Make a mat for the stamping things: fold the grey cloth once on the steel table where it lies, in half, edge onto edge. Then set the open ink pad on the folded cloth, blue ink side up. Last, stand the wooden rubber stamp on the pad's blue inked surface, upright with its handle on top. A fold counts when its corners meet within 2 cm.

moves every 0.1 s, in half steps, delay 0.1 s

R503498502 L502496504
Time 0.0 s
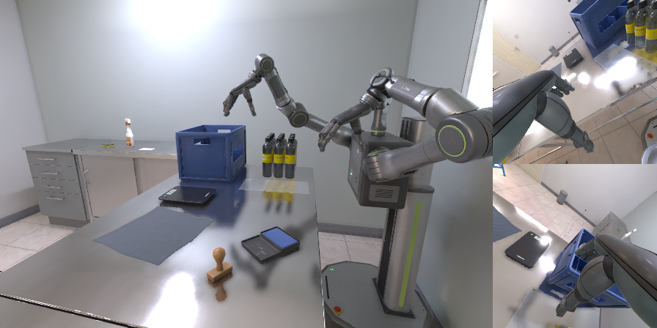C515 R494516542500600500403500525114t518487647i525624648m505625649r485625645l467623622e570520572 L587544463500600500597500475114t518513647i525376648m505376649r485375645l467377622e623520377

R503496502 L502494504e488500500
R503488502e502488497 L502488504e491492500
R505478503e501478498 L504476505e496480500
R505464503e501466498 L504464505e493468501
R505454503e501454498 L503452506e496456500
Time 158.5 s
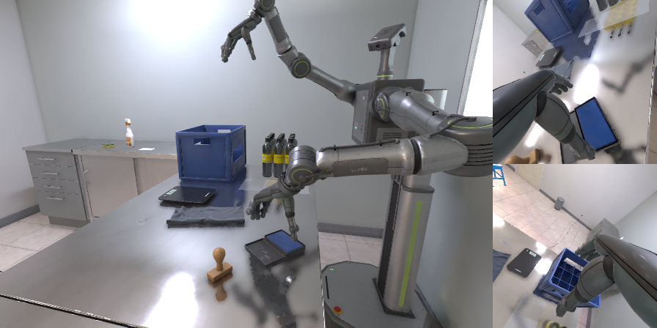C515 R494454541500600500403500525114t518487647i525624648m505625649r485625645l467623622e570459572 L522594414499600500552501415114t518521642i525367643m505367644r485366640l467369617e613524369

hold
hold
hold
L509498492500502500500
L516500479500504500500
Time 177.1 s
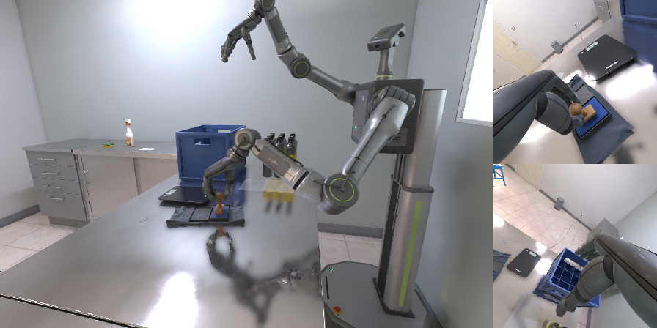C515 R494454542500600500403500525114t518487647i525624648m505625649r485625645l467623622e570459572 L475587460500600501598500479022t518465648i525424650m504425648r485430645l467427630e569570419

hold
hold
Lt501493498i500506498m500502499
Lt499500500i500501500m500501500
Lt500501500i500499500m500499500r500499500l500499500
hold
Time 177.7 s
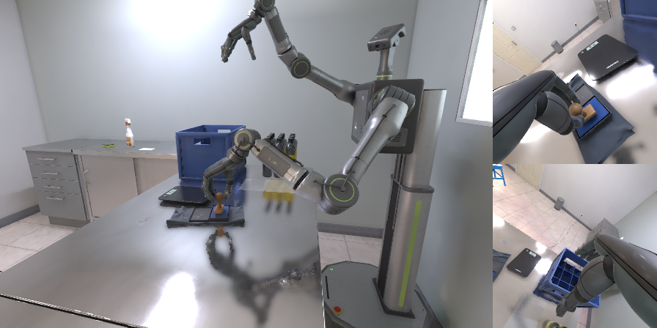C515 R494454542500600500403500525114t518487647i525624648m505625649r485625645l467623622e570459572 L475587460500600501598500479025t518467648i525423650m504425649r485430645l467427630e569570419

Lt501500500i500499500m500498500r500498500l500498500
Lt500501500i500499500r500498500l500498500
Lt500505500i500495500m500495500r500494500l500494500
Lt500509499i500491499m500492500r500489500l500489500
Lt500510500i500490499m500489500r500489500l500487500
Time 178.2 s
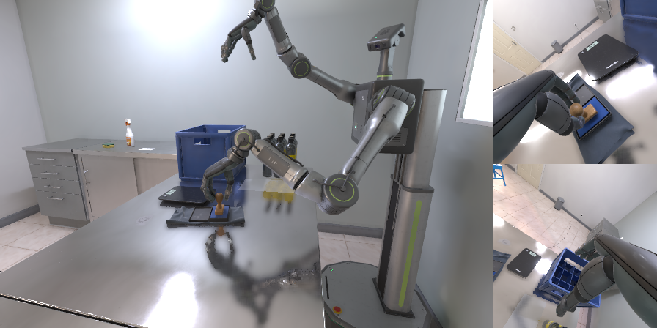C515 R494454541500600500403500525114t518487647i525624648m505625649r485625645l467623622e570459572 L475587460500600501598500479035t518471648i525417650m504419649r485423645l467420630e569570419

Lt500510500i500490499m500488500r500488500l500485500
Lt500509500i500491500m500490500r500487500l500487500
Lt500506500r500489500
Lt500503500i500497500
hold
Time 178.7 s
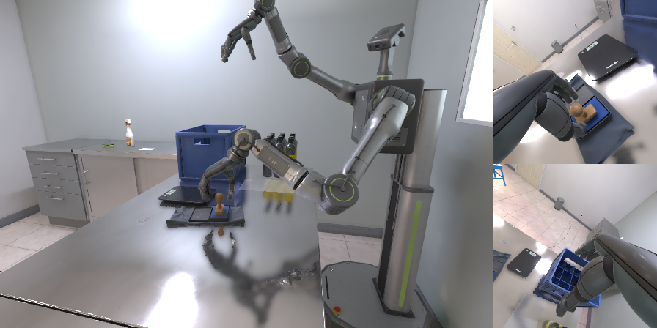C515 R494454541500600500403500525114t518487647i525624648m505625649r485625645l467623622e570459572 L475587460500600501598500479060t518483648i525405649m504406649r485406645l467403630e569570419

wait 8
L503490502
L503478502
L505462503
L508446502
L523434504499500502500
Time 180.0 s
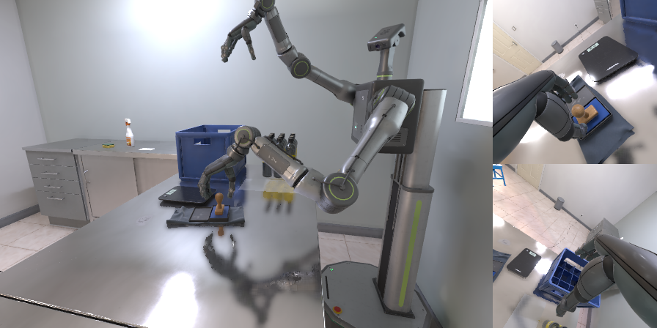C515 R494454541500600500403500525114t518487647i525624648m505625649r485625645l467623622e570459572 L475583460500600501598500480060t518483648i525405649m504406649r485405645l467403630e567568418

L545428505498500503500
L572428506499500506500
L599432508501500507500
L614436510502500508500
L620442511502500508500
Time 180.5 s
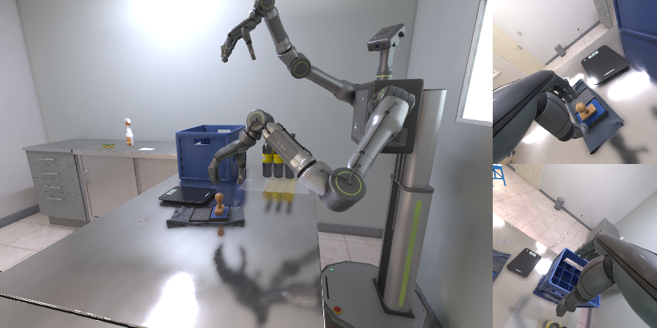C515 R494454542500600500403500525114t518487647i525624648m505625649r485625645l467623622e570459572 L488570461495600500598505480060t518483648i525405649m504406649r485405645l467403630e571562408

L610450509503500506500
L589460509502500504500
L563472506
L536484505
hold
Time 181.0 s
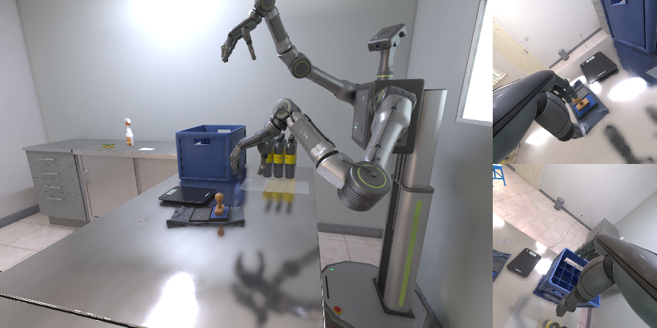C515 R494454542500600500403500525114t518487647i525624648m505625649r485625645l467623622e570459572 L504562462491600501598509480060t518483648i525405649m504406649r485405645l467403630e577555397

L508496502500502500500
hold
hold
L503498502500500500500
hold
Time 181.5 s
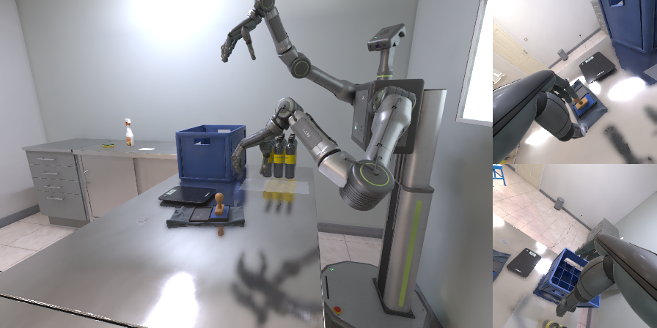C515 R494454541500600500403500525114t518487647i525624648m505625649r485625645l467623622e570459572 L505562462491600502597509479060t518483648i525405649m504406649r485405645l467403630e578555396

hold
hold
hold
hold
L503496502
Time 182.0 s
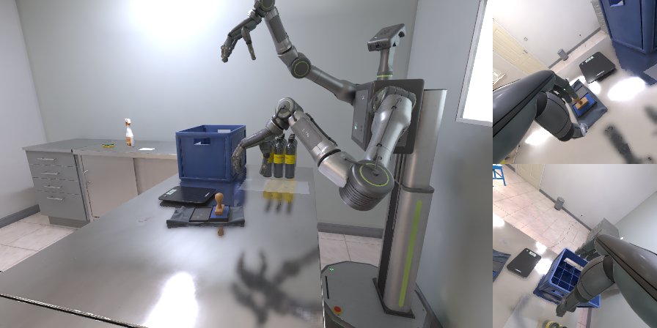C515 R494454542500600500403500525114t518487647i525624648m505625649r485625645l467623622e570459572 L505562462492600502598508480060t518483648i525405649m504406649r485405645l467403630e578555396

hold
hold
hold
hold
hold
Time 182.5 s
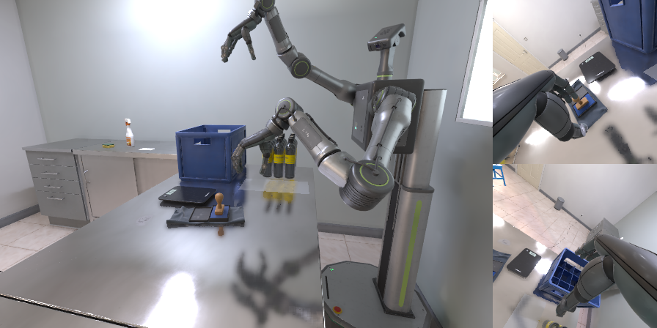C515 R494454541500600500403500525114t518487647i525624648m505625649r485625645l467623622e570459572 L505562462492600502598508480060t518483648i525405649m504406649r485405645l467403630e578555396

done
